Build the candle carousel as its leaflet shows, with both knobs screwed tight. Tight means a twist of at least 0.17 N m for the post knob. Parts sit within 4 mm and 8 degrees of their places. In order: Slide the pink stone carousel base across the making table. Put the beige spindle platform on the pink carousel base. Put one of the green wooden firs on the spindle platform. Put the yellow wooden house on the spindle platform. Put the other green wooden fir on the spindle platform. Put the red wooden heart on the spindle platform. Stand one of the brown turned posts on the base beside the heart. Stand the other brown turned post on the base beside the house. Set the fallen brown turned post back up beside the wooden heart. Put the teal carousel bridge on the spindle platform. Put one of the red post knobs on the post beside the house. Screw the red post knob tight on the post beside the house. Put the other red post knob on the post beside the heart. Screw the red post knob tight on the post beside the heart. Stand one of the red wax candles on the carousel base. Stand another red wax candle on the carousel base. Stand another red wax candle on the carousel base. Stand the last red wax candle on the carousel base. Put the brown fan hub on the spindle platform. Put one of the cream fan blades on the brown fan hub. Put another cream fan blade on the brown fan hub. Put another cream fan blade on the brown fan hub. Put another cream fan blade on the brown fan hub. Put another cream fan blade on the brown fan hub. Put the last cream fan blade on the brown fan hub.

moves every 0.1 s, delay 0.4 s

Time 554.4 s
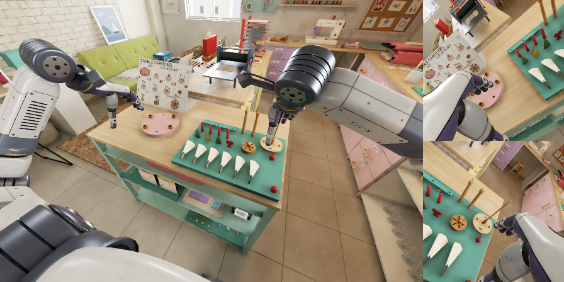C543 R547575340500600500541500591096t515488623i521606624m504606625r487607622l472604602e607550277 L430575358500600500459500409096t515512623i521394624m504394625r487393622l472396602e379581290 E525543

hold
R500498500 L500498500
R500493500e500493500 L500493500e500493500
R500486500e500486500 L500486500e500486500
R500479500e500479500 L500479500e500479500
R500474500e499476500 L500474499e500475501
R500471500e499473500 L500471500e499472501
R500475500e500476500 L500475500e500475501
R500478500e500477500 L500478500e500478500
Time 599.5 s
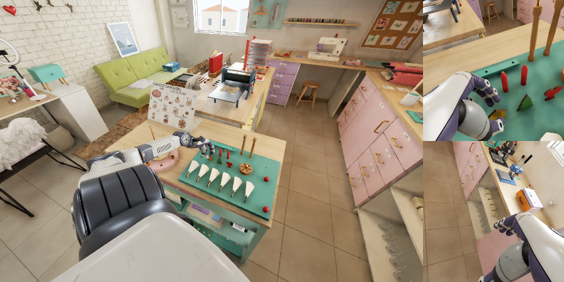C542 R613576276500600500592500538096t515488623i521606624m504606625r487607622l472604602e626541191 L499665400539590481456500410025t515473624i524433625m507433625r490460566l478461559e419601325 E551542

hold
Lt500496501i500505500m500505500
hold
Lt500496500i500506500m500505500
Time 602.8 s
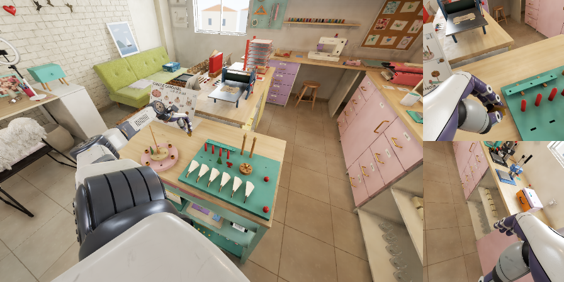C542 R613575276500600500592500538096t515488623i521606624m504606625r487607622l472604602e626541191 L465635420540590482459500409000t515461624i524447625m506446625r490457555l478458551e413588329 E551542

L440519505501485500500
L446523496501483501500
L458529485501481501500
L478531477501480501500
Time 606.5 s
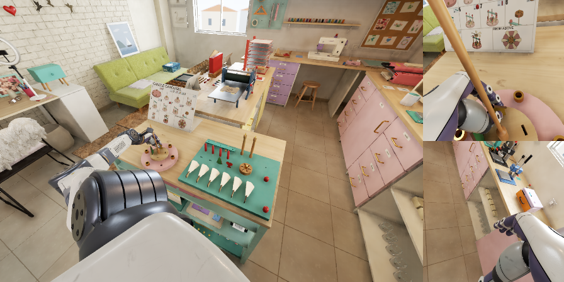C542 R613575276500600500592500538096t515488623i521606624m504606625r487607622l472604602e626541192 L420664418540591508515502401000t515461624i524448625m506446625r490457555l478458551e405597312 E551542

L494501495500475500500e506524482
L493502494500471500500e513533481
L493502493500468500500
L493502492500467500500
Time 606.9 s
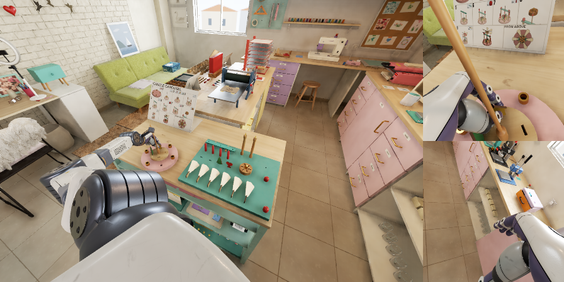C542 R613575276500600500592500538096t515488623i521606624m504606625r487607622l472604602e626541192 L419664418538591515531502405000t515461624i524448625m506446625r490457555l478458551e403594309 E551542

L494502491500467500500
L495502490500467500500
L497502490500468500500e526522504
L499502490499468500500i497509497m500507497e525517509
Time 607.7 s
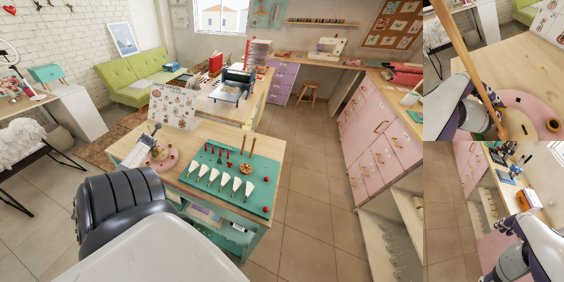C542 R613575276500600500592500538096t515488623i521606624m504606625r487607622l472604602e626541192 L413664413515591539591502459000t515461624i524447625m506446625r490457555l478458551e417617301 E551542

L502502495499483500500
hold
L501502499499497500500
hold
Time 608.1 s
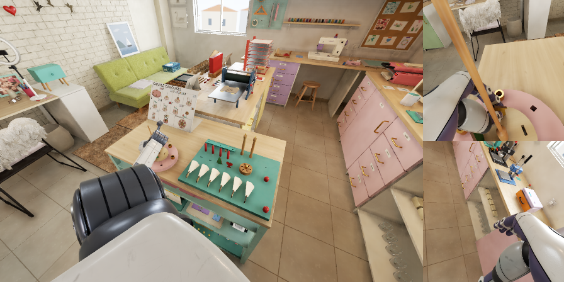C542 R613575276500600500592500538096t515488623i521606624m504606625r487607622l472604602e626541192 L412664409498591542600502501000t515461624i523448626m507446625r490457555l478458551e428622306 E551542

hold
L501502500500500500500t502489496i498507497m499505497
Lt501496499i499503499m500502499
Lt500501500i500499500m500499500
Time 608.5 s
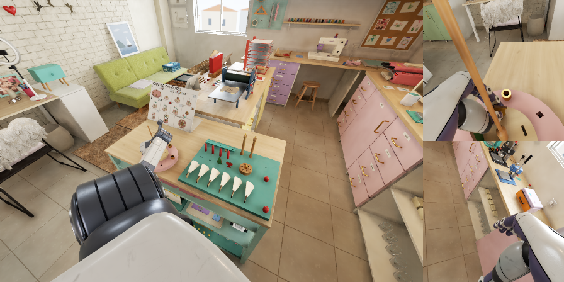C542 R613575276500600500592500538096t515488623i521606624m504606625r487607622l472604602e626541192 L412664408491591540599503516000t515461624i523448626m507446625r490457555l478458551e432623310 E551542

Lt500503500i500497500m500497500
Lt500505500i500495500m500495500
Lt500509500i501486501m500491500r500501502l500500502
Lt500506500i500491500m500493500r500502506l501502505
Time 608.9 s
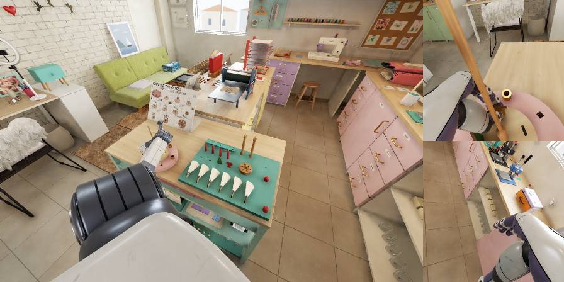C542 R613575276500600500592500538096t515488623i521606624m504606625r487607622l472604602e626541192 L412664408490591541599503517000t515462624i523447626m507446625r490457555l478458551e432623310 E551542

Lr500502504l501503504
Lr500502506l501502504
Lr500501505l500500503
Ll500500503
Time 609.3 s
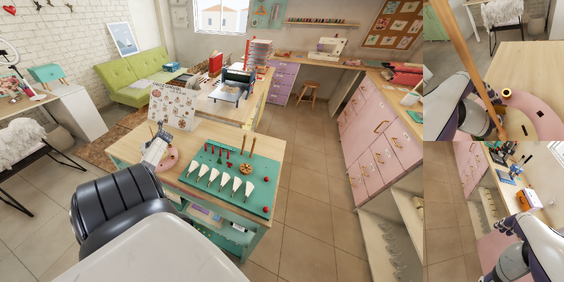C542 R613575276500600500592500538096t515488623i521606624m504606625r487607622l472604602e626541191 L412664407491591540599503516016t515469624i524437626m507438625r490457557l478458552e432623309 E551542

L499500500i500501500r500500502
L498499500r500500501
L498490500r500500501l501500501
L499480500
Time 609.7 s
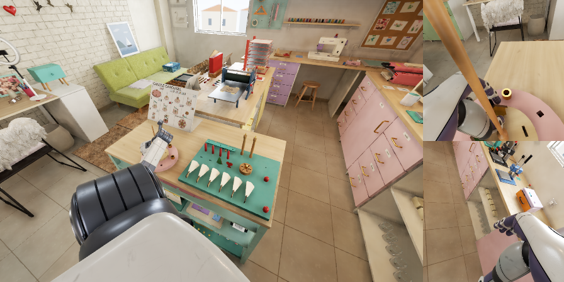C542 R613575276500600500592500538096t515488623i521606624m504606625r487607622l472604602e626541191 L412664407491591540599503516019t515470624i523436626m507436625r490460564l478460558e432623310 E551542

L498474499
L496475496
L494477487
L494479477500501500500e485500482
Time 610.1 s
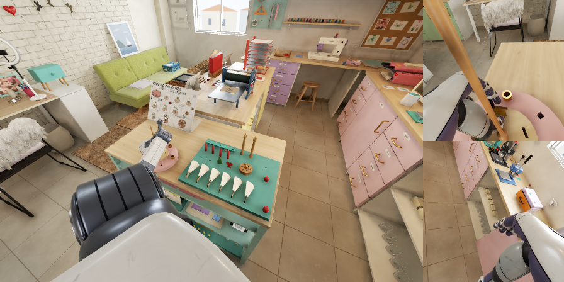C542 R613575276500600500592500538096t515488623i521606624m504606625r487607622l472604602e626541191 L412662407491591540599503516019t515470624i523437626m507436625r490460566l479461559e431623309 E551542

L506484471500509500500e482503469
L520488470500520500500e482504459
L535494473500531499500e481502455
L545497481500538499500e480496459
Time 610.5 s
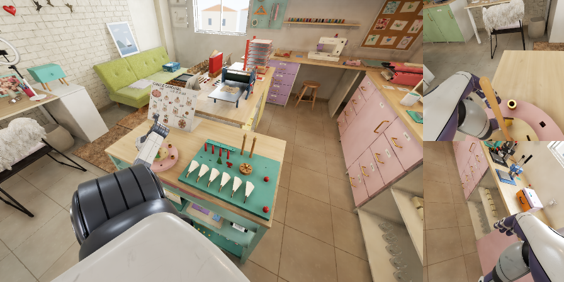C542 R613575276500600500592500538096t515488623i521606624m504606625r487607622l472604602e626541191 L410652404491591540599503516019t515470624i523437626m507436625r490460566l479461560e429622308 E551542

L556501488500541499500e481493469
L563503493500541499500e484490481
L567504497500539499500e487490493
L570504499500537499500e489489504
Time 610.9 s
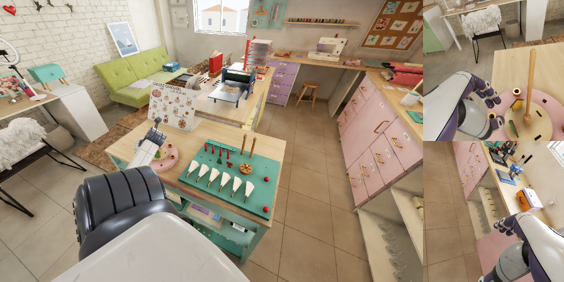C542 R613575276500600500592500538096t515488623i521606624m504606625r487607622l472604602e626541192 L420647393504591541599502485019t515470624i523437626m507436625r490460566l479461560e422623294 E551542

L571504501500536499500e491490514
L571503502500535498500e493489522
L570503505500535498500e495487531
L571504507500536498500e498484540
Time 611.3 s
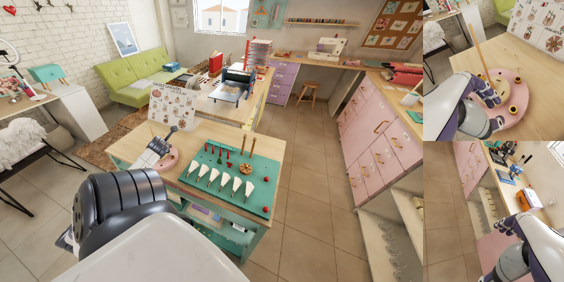C542 R613576276500600500592500538096t515488623i521606624m504606625r487607622l472604602e626541191 L446648390525591533577502436019t515470624i523437626m507436625r490460566l479461560e415620285 E551542

L570505508500538499500e500479548
L570506508500540499500e503473556
L564507508499541499500e506466560
L558508508499540498500e512462562
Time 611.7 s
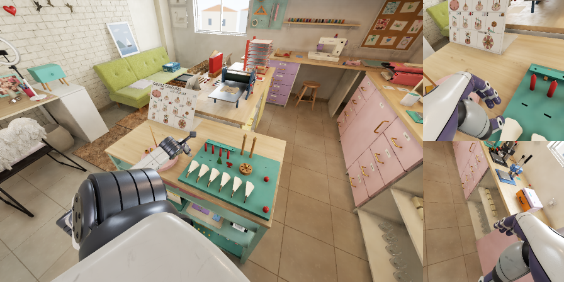C542 R613576276500600500592500538096t515488623i521606624m504606625r487607622l472604602e626541192 L474650390539591517538501408019t515470624i523437626m507436625r490460566l479461560e412616293 E551542

L543510508500532499500e516469550
L527511507500522499500e516482532
L513508505500512499500e511493516
hold
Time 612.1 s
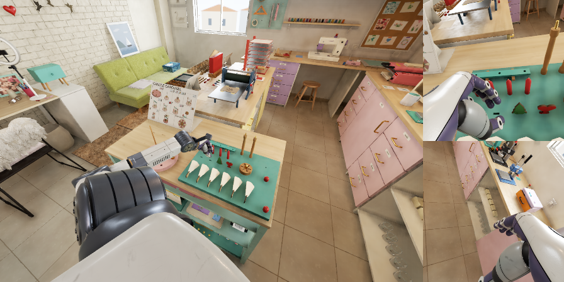C542 R613575276500600500592500538096t515488623i521606624m504606625r487607622l472604602e626541192 L502652392542590492483499401019t515470624i523437626m507436625r490460566l479461560e413606314 E551542

L500500502
hold
hold
hold
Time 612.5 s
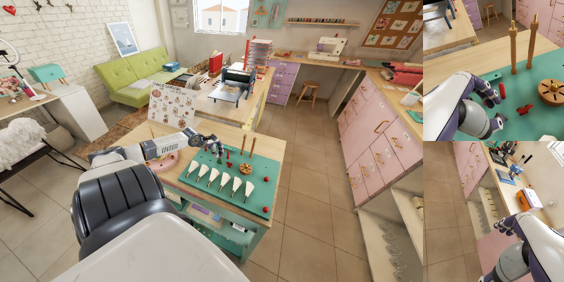C542 R613576276500600500592500538096t515488623i521606624m504606625r487607622l472604602e625541191 L512656393540590480457499410019t515470624i523437626m507436625r490460566l479461560e419597328 E551542

hold
L500500501
hold
L500500501
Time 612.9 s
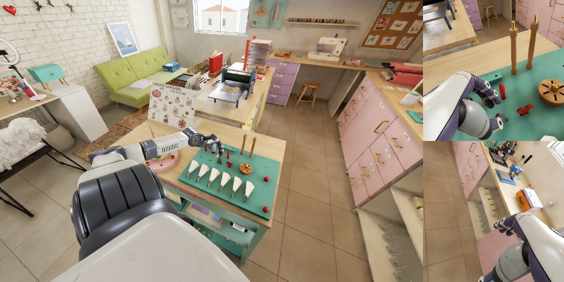C542 R613575276500600500592500538096t515488623i521606624m504606625r487607622l472604602e626541191 L512656393540590481457500410019t515470624i523437626m507436625r490460566l479461560e419597329 E551542

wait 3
L499513500t500503500i500496499m500497500
L499525499i500496499
L499532498500500500500t500503500i500497500
L500528499
L500517500
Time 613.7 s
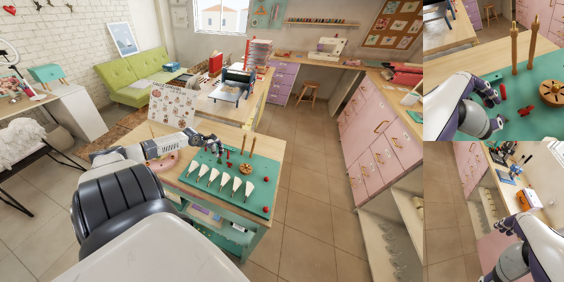C542 R613575276500600500592500538096t515488623i521606624m504606625r487607622l472604602e626541191 L512656394540590481457500410019t515470624i523437626m507436625r490460566l479461560e420597329 E551542

hold
hold
hold
hold
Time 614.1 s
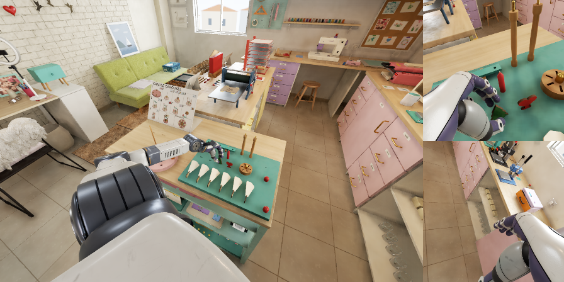C542 R613575276500600500592500538096t515488623i521606624m504606625r487607622l472604602e626541191 L512666393540590481457500410026t515474624i523433625m507433625r490460566l479461560e422603327 E551542

Lt500495500i500505500m500504500
hold
Lt500495500i500505500m500504500
Lt500496500i500505500m500504500
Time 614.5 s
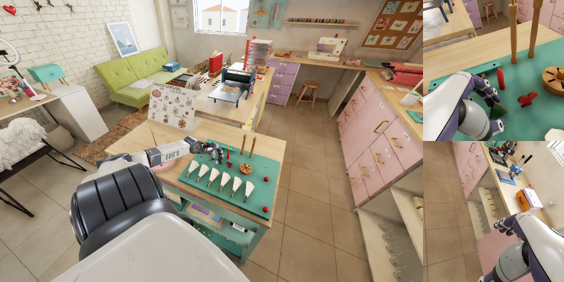C542 R613575276500600500592500538096t515488623i521606624m504606625r487607622l472604602e626541192 L512668393540590481457500410026t515474624i523433625m507433625r490460566l479461560e423604327 E551542

Lt500496500i500505500m500504500
Lt500496500i500505500m500505500
Lt500496500i500505500m500505500
Lt500496500i500505500m500505500
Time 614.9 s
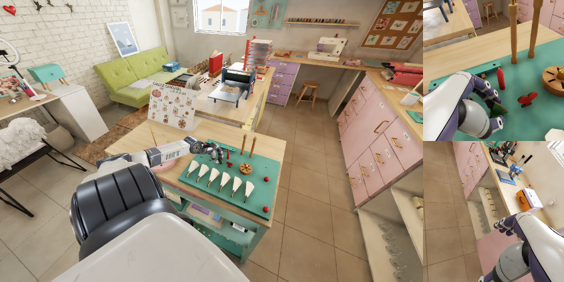C542 R613575276500600500592500538096t515488623i521606624m504606625r487607622l472604602e626541191 L512668393540590481457500410017t515469624i523438625m507437625r490460566l479461560e423604327 E551542

Lt500496500i500506500m500505500
Lt500496500m500505500
Lt500497499i500502499m500501499
Lt501491497i499504498m499502498r500500498l500500498
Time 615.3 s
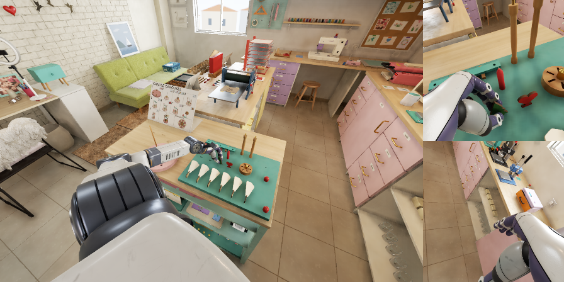C542 R613575276500600500592500538096t515488623i521606624m504606625r487607622l472604602e626541191 L512668393540590481457500410006t515464624i523444626m507443625r490460566l479461560e423604327 E551542

Lt501486495i498506497m499504497r500500497
Lt501486495i498507497m499506497r500500497l500500497
Lt501486495i498508497m500507497r500500497
Lr500500497l501499498
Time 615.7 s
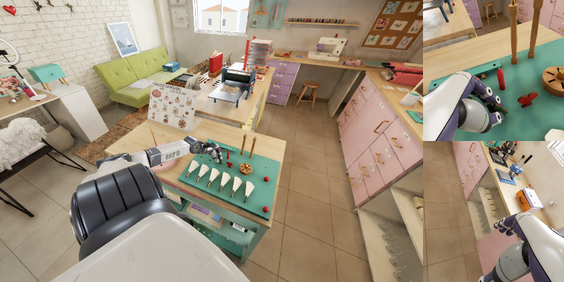C542 R613575276500600500592500538096t515488623i521606624m504606625r487607622l472604602e626541191 L512668393540590481457500410001t515463625i524447626m507446626r490460566l479461560e423604327 E551542

L500499500r500500497l501499498
L499493500r500500497l500499498
L498486500
L495479502t502486495r500499497l500500498
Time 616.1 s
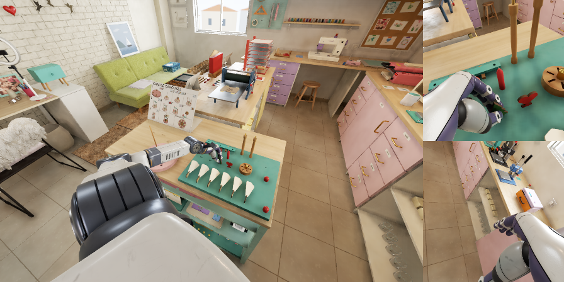C542 R613575276500600500592500538096t515488623i521606624m504606625r487607622l472604602e626541191 L512668393540590481457500410000t515461624i524447626m506446625r490460563l479461557e423604327 E551542

L490476504
L483472509l500499498
L475469513
L465465518500499500500r499499499l500499499
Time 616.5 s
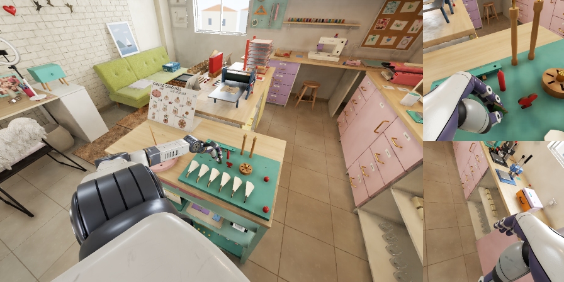C542 R613575276500600500592500538096t515488623i521606624m504606625r487607622l472604602e626541191 L511666393540590481457500410000t515461624i524448626m507446625r490460559l479459554e422602327 E551542

L455463522500497500500
L449465524500495499500
L445468526500494499500r500498499
L443473526500493499500
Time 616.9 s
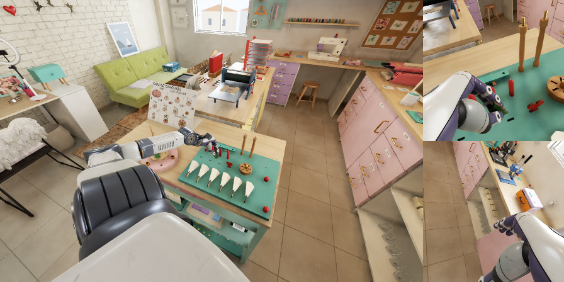C542 R613575276500600500592500538096t515488623i521606624m504606625r487607622l472604602e626541191 L505655397540590481457500410000t515461624i524448626m507447625r490459557l478459552e416593329 E551542

L442477526500493500500
L439483526500493500500
L438488525500493500500
L436494524500492500500e499501498
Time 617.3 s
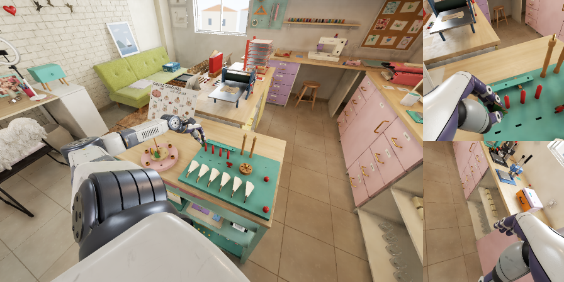C542 R613575276500600500592500538096t515488623i521606624m504606625r487607622l472604602e626541191 L485641406542589484463501407000t515461624i524448626m507447625r490458556l478458551e408586325 E551542

L437499523501492499500e501500501
L437506521501491499500e503500503
L438513518501490500500
L441524511501489500500
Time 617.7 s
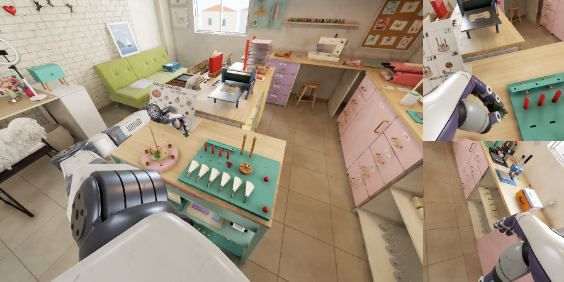C542 R613575276500600500592500538096t515488623i521606624m504606625r487607622l472604602e626541191 L461633416544589488472501404000t515461624i524448626m507447625r490457556l478458551e406587321 E551542

L447534502501488500500
L460544490501486500500
L474547482501486500500
L489541479501489500500e494521473
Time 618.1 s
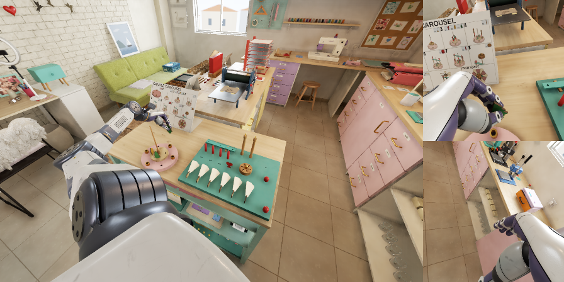C542 R613576276500600500592500538096t515488623i521606624m504606625r487607622l472604602e626541191 L436635425546589495484502401000t515461624i524448626m507447625r490457556l478458551e407588322 E551542

L499530482501493500500e494514478
L503515489500497500500
L502506495
hold
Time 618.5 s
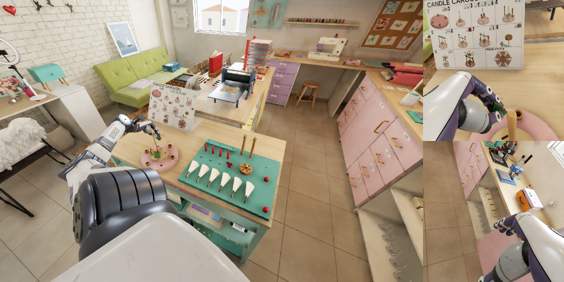C542 R613576276500600500592500538096t515488623i521606624m504606625r487607622l472604602e626541191 L419651422547588504502503400000t515461624i524448626m507447625r490457556l478458551e408596317 E551542

hold
hold
L502504501499498501500
L504507502498496502500
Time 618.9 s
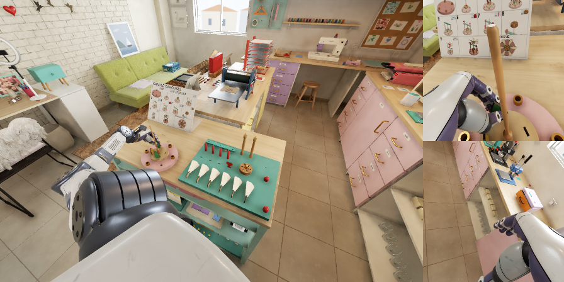C542 R613575276500600500592500538096t515488623i521606624m504606625r487607622l472604602e626541192 L419658418547588507508504400000t515461624i524448626m507447625r490457556l478458551e406599311 E551542

hold
L501502501
hold
hold
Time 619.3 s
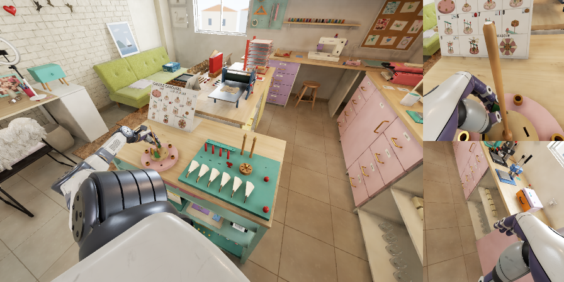C542 R613575276500600500592500538096t515488623i521606624m504606625r487607622l472604602e626541192 L419659418546589507510503401000t515461624i524448626m507447625r490457556l478458551e407599311 E551542

hold
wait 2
L500500499
hold
hold
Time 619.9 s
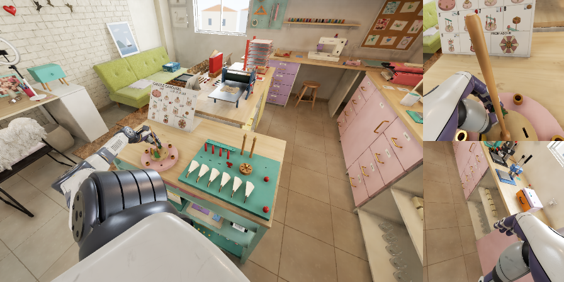C542 R613575276500600500592500538096t515488623i521606624m504606625r487607622l472604602e626541191 L419660418545589507511502401000t515461624i524448626m507447625r490457556l478458551e406599311 E551542

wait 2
L501502501
L501504501
L501506501
L500507500t503486495
